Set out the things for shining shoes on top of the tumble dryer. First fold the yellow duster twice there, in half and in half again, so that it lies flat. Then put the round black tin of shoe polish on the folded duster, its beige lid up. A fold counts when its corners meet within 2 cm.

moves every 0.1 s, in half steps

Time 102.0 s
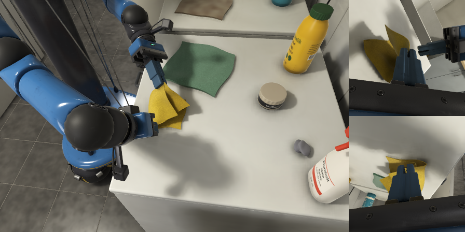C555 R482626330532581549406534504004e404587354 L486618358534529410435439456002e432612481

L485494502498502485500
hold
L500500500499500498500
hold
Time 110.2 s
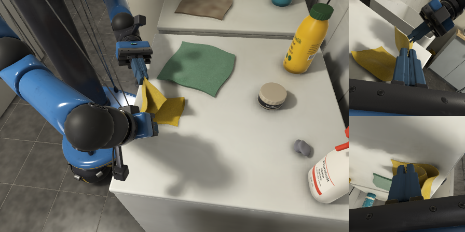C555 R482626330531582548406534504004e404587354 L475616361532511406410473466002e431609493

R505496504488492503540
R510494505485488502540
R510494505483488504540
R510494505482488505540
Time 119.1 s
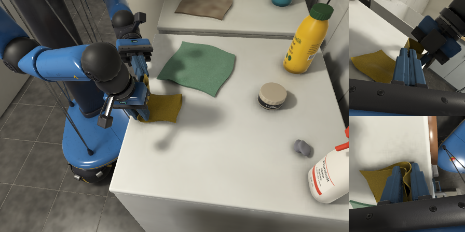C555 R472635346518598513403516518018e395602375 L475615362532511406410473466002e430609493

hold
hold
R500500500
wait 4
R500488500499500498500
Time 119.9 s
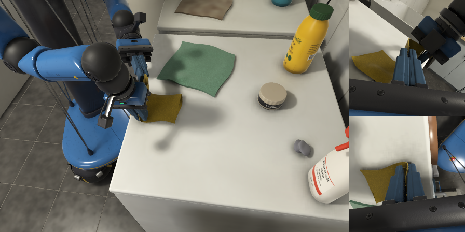C555 R472635346518598513403516518009e395602375 L475615362532511406410473466002e430609493

R497476499498500494500
R497470499497500492500
R497470499498500494500
R498470501500498493500
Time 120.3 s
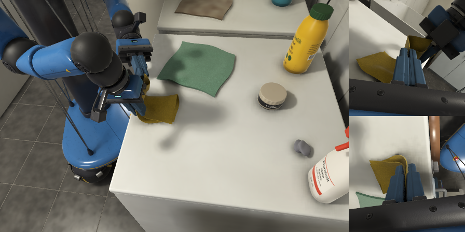C555 R472628346523597511404521518009e394603375 L475615362532511406410473466002e431609493

R498468501499498491500
R497468499497500492500
R497470499498500494500
R498470501500500493500
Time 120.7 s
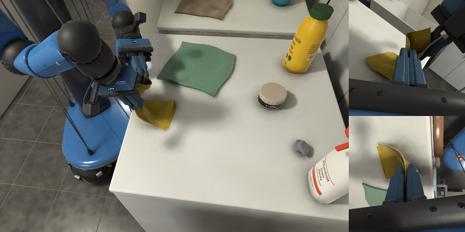C555 R471621346529595510405527517009e393603375 L475615362532511406410473466002e431609493

R500472500500500493500
R499484498
hold
hold
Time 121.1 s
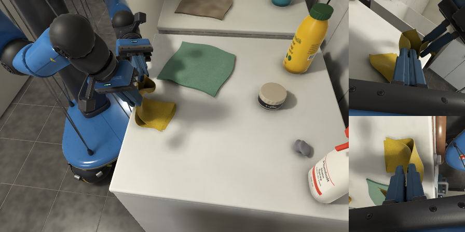C555 R471619346531594510406529517008e393603375 L475615362532511406410473466002e430609493

hold
hold
hold
hold
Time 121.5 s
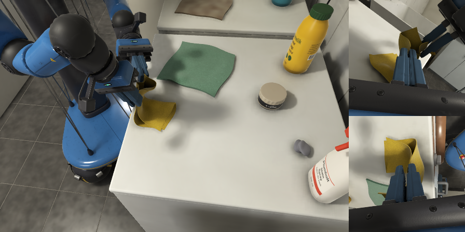C555 R471619346531594510406529517008e393603375 L475615362532511406410473466002e430609493

hold
hold
hold
hold
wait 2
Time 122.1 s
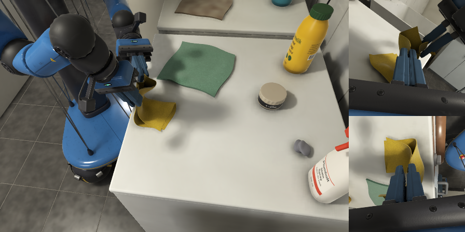C555 R471619346531594510406529517008e393603375 L475615362532511406410473466002e430609493

R498498489499502498505
R498496478499504498514
R498494471499506498500
R501490471501506497527
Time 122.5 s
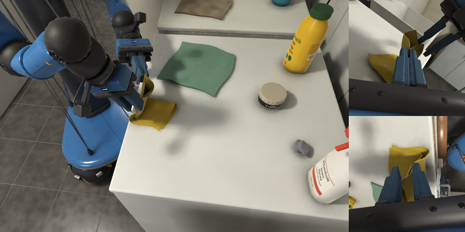C555 R471618341533594509407530520029e393602373 L475615362532511406410473466002e430609493

R502488473501504497500
R504488476499504498514
R504488481499504498500
R503488486499504498500
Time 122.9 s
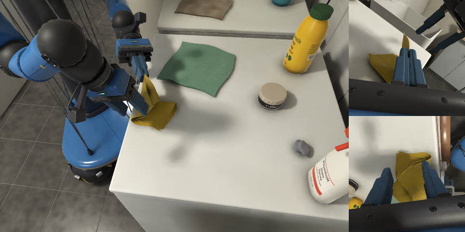C555 R472615336534594508408532523051e395601370 L475615362532511406410473466002e430609493

R502492492
hold
hold
hold
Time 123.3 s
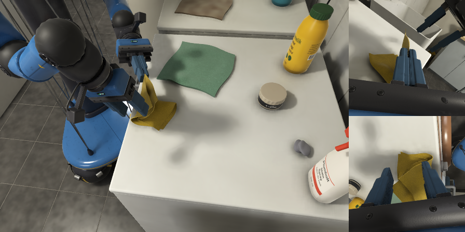C555 R472615335535594507408532523051e395600370 L475615362532511406410473466002e430609493

hold
hold
hold
hold
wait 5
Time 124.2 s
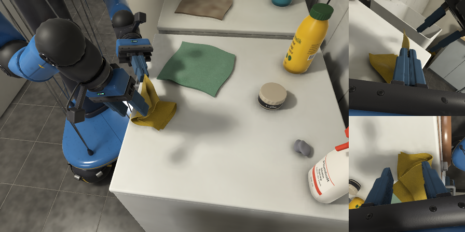C555 R472615335535594507408532523051e395601370 L475615362532511406410473466002e430609493

L492500503501502494500
L484500505502502489500
L480500506504502483500
L475502506504502481500
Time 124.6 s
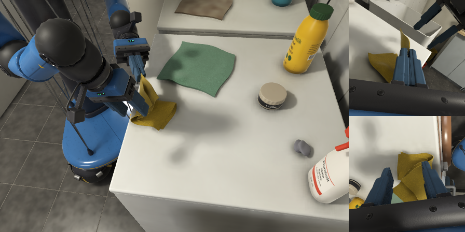C555 R472615335535594507408532523051e395601370 L472615363532510406408480467002e431608495

L474504507505502478500
L474506507505502475500
L475510506504502473500
L477510505503502472500
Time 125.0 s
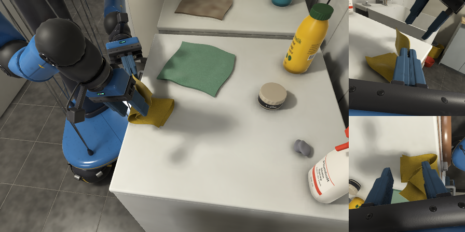C555 R472615335535594507408532523051e395601370 L467617365532508406405498468002e435607499

L478510507502500470500
L477512508503500467500
L477512508502500466500
L480514506502500466500
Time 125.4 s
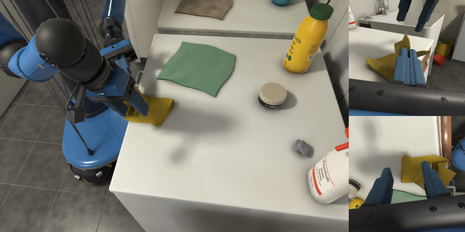C555 R472615335535594507408532523051e395601370 L462619366533503406407519468002e440606500

L482514505501502468500
L483512504501500471500
L488510503500500481500
L496504500500500493500
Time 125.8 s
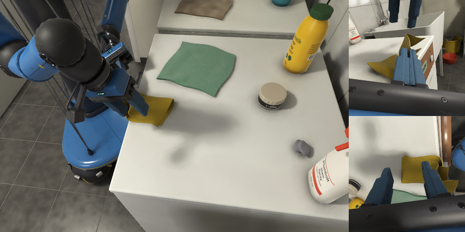C555 R472615335535594507408532523051e395601370 L458622367533496406414540468002e443606500

L500500500501500497500
hold
hold
hold
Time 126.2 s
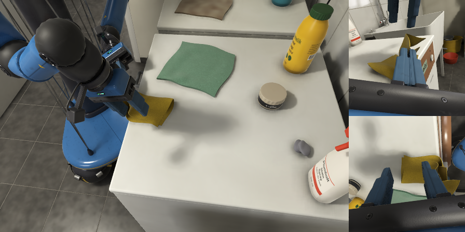C555 R472615335535594507408532523051e395601370 L458622367533496406414541469002e443606500

hold
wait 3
L500500500504506500500
L500500500510514501500
L503500501513520501500
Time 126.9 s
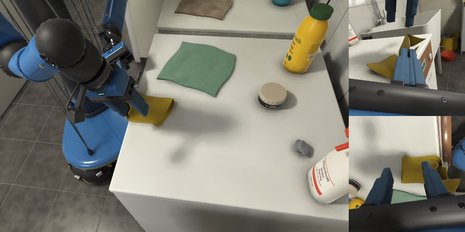C555 R472615335535594507408532523051e395601370 L458622367528500404413542474002e440606501

L502498499513522501500
L500498500513524501500
L500498500515526502500
L502498499514528500500
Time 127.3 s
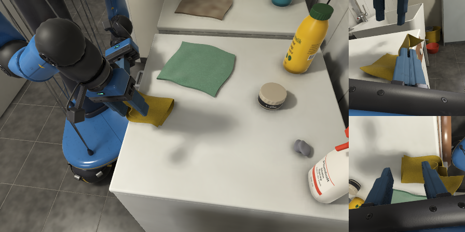C555 R472615335535594507408532523051e395601370 L459622367513508401410542492002e429605501

L502500499512530500500
L499498498509532499500
L499498498508534497500
L502498499505536497500
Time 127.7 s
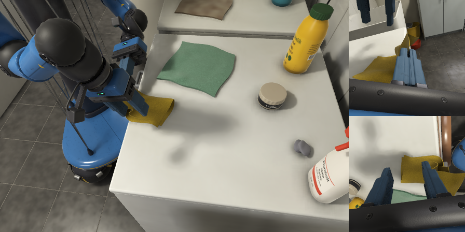C555 R472615335535594507408532523051e395601370 L459622366488517402412543519002e422608491

L500498500502538496500
L500498500500536496500
L500500500498532497500
L500500500499520498500
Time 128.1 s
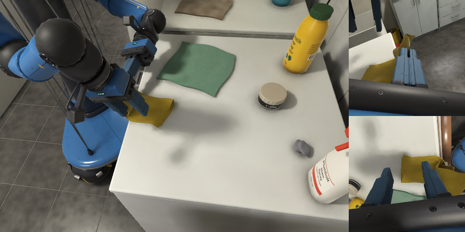C555 R472615335535594507408532523051e395601370 L459621367463518409421545541002e426612478

hold
hold
hold
hold
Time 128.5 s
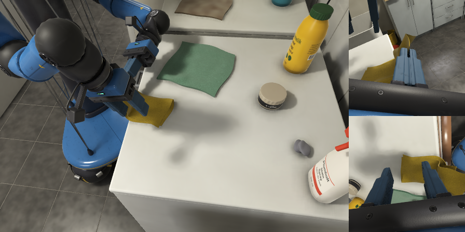C555 R472614335535594507408532523051e395601370 L459621367461518410422545543002e427612477

hold
hold
R491502501496502490500
R482506502494502480503
R474508505492504472500
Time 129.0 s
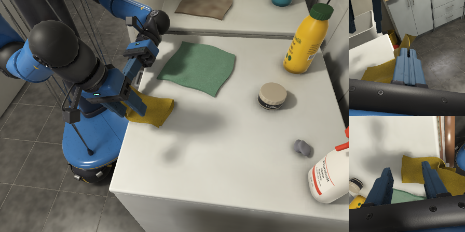C555 R471615335539592505410537524051e390604372 L460622366461518410422545543002e427612477

R470508505489504469505
R469508503488504467500
R469508503489504464504
R470508505489504464500
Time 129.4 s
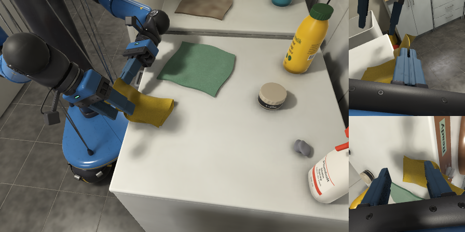C555 R463617336563578496425562522058e373611382 L459621367461518410422545543002e427612477

R470508505488504467500
R473508506488504467500
R477510505489504464500
R484512505489504464500
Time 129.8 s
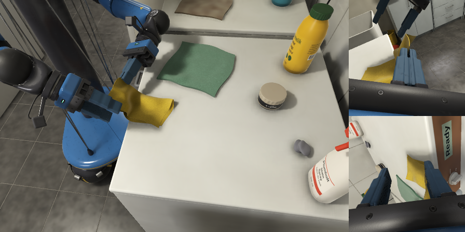C555 R458619337581558489444581518058e357615396 L459621367461518410422545543002e427612477

R489514505488502467503
R492516505488502467500
R497518507487502465500
R500518512488502467500
